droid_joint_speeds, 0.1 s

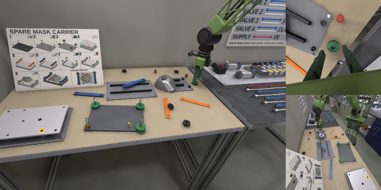R joints 18 43 104 0 33 -23, 816 -245 36, -1 0 -100, 8 -100 0, 52. Torso joints 641. Base. Camera 577 558 446, 51 -64 -58, -75 -65 6

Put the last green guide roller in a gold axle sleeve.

[-0.01, 0.05, 0.00, 0.00, -0.05, 0.01, 0.50, -0.002, 0.000, 0.000, 0.00]
